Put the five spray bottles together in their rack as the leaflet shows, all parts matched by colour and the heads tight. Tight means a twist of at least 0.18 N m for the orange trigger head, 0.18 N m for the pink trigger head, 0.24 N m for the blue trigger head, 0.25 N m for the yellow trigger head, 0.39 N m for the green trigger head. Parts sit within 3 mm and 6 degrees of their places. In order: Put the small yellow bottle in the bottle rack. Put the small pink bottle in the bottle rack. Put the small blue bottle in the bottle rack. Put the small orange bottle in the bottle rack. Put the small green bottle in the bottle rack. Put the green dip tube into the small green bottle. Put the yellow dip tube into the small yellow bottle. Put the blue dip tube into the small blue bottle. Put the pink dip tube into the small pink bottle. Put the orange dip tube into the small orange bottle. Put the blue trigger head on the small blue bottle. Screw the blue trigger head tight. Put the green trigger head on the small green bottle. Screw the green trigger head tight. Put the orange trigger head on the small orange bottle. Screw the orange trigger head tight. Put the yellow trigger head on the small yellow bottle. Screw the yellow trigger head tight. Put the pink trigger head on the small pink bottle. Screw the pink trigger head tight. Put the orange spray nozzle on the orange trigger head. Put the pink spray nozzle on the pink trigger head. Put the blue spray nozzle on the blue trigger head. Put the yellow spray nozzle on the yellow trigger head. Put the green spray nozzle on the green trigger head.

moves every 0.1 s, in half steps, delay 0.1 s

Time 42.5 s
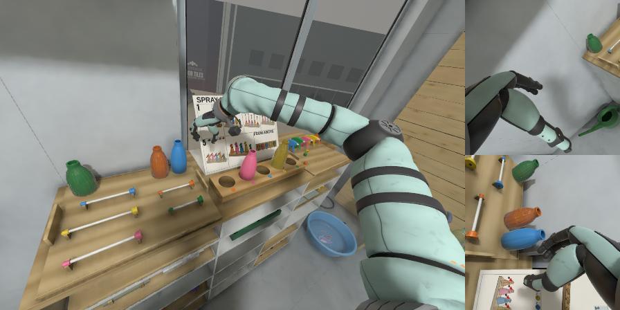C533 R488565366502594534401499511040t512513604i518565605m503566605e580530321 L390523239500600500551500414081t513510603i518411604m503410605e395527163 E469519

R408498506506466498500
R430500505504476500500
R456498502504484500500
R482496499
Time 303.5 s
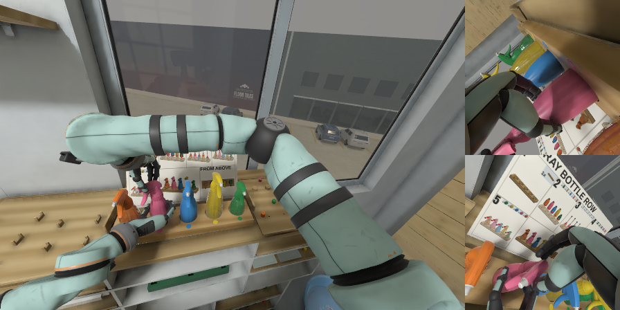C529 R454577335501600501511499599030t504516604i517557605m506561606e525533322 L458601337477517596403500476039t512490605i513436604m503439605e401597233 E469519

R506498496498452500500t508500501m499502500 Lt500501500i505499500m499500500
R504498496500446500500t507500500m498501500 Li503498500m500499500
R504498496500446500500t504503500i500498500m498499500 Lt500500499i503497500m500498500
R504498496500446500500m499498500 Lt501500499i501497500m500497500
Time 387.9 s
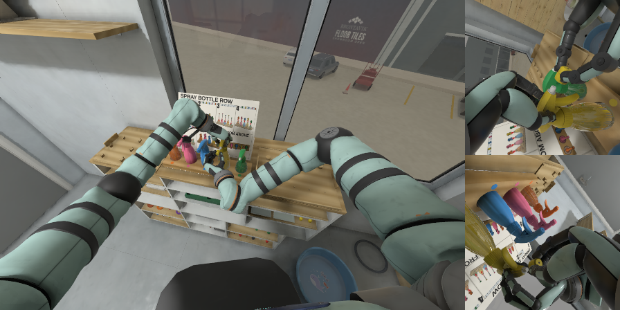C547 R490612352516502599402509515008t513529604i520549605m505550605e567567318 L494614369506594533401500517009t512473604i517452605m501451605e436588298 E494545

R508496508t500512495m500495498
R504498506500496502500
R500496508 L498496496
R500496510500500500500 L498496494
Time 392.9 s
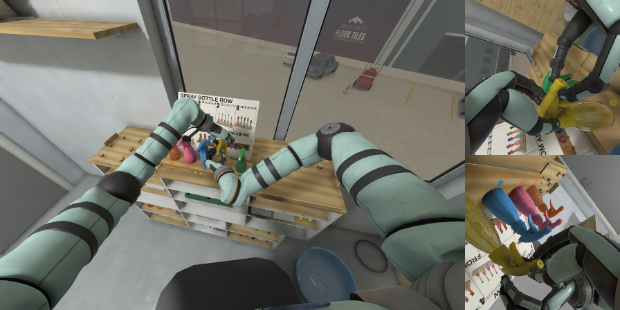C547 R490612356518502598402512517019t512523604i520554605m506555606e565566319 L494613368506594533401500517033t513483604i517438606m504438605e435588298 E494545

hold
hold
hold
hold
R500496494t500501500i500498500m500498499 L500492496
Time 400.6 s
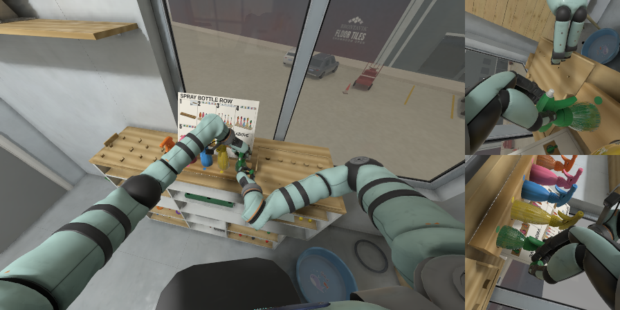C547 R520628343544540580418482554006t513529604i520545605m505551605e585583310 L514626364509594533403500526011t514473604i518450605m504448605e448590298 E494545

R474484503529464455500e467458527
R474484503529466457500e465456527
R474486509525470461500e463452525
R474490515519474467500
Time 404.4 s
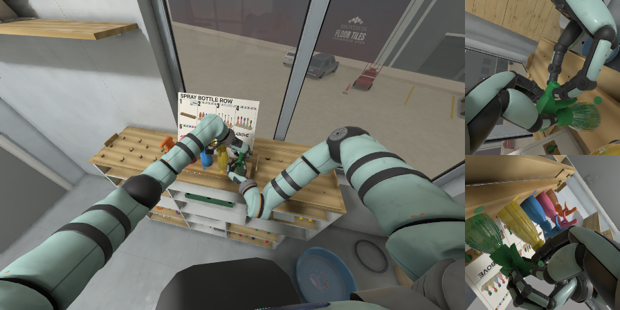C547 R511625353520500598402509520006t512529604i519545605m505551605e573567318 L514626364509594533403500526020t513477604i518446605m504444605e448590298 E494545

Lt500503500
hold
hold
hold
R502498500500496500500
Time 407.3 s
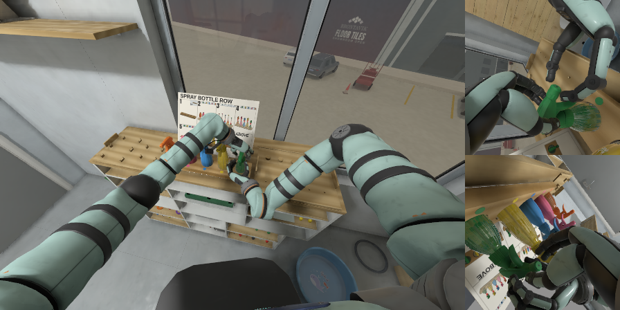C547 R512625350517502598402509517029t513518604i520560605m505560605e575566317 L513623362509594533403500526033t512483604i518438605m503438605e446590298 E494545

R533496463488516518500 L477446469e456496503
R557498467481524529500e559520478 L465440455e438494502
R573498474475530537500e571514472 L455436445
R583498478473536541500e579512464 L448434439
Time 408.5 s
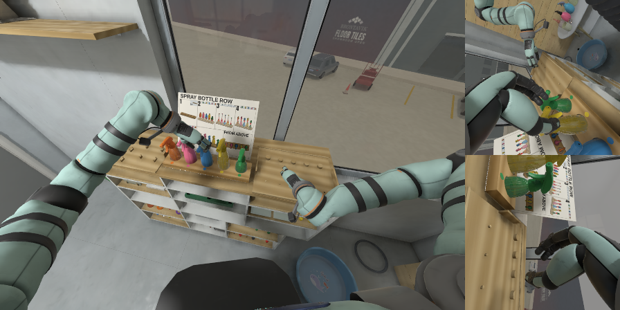C547 R565629335538581545454475585029t513518604i520560605m505561605e622558290 L469598348509594533403501526033t512483604i518438605m503438605e405585288 E494545

R592500486471536541500 L397492523
R590500498471536541500 L397490523
R586502512471536541500 L397490525
R579500528473534541500 L399486525
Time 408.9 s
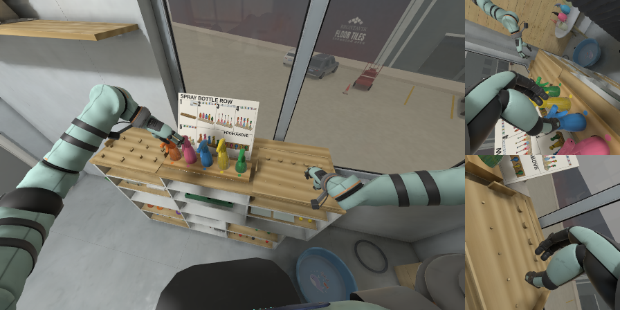C547 R582630334521596519482485597029t513518604i520560605m505561605e630548278 L449597353510594533403501526033t512483604i518438605m503438605e399582285 E494545

R563498534479528535500 L399484525
R543498529485520522500 L399484525
R524498517490512512500 L401482523
L404480520
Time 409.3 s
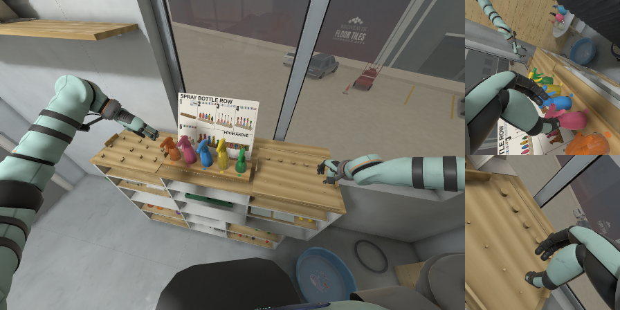C547 R594631341501600501503499600029t513518604i520560605m505561605e631542272 L426594358510594532403501526033t512483604i518438605m503438605e394575284 E494545

L422480516
R500496496 L446482511
L470488505
L490494500
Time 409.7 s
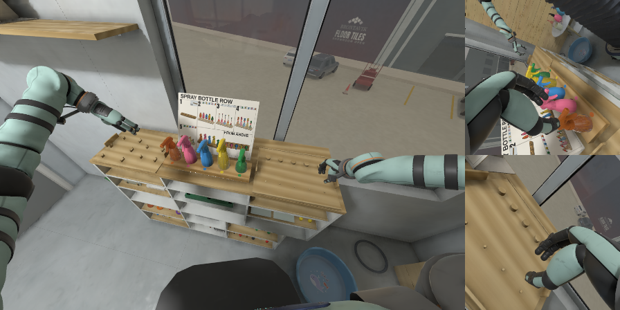C547 R595631341500600500504500600029t513518604i520560605m505561605e632542272 L410591361510594533403501526033t512483604i518438605m503438605e395567287 E494545

hold
hold
hold
hold
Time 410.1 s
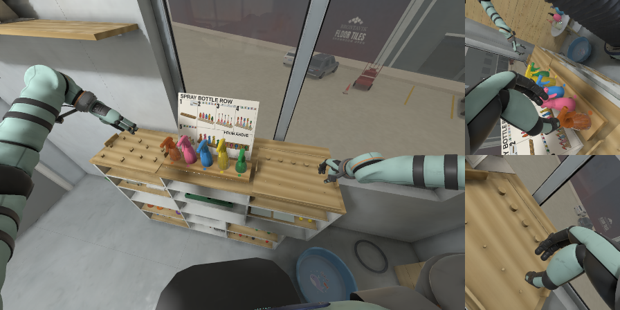C547 R595631341500600500504500600029t513518604i520560605m505561605e631542272 L410591361509594533403500526033t512483604i518438605m503438605e394567287 E494545

hold
hold
hold
hold
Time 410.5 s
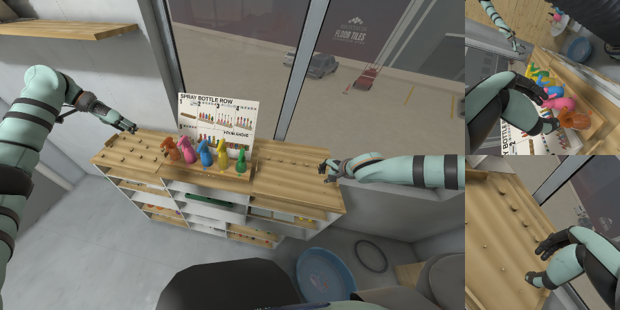C547 R595631341500600500504500600029t513518604i520560605m505561605e631542272 L410591361509594533403500526033t512483604i518438605m503438605e394567287 E494545

hold
hold
hold
hold
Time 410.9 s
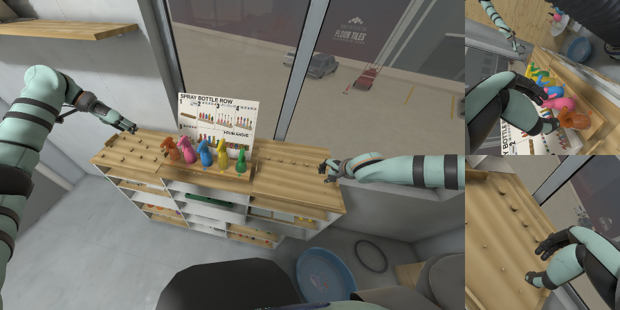C547 R595631341500600500504500600029t513518604i520560605m505561605e631542272 L410591361509594533403500526033t512483604i518438605m503438605e394567287 E494545

done
